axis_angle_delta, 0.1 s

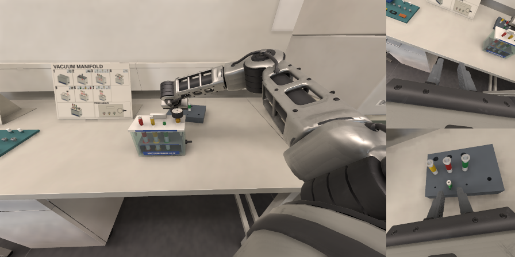R 634 -330 84, 56 -45 -70, -62 -78 1, 28. L 374 255 259, 71 -34 -62, -43 -90 0, 32. Base. Head -35 36. Camera 111 -51 392, 66 -47 -59, -58 -82 0

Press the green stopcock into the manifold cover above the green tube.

right position: 0.0 0.0 0.0; rotation: 0.29 -0.42 0.86 0.1
left position: 0.0 0.0 0.0
base: 0.0 0.0 0.0
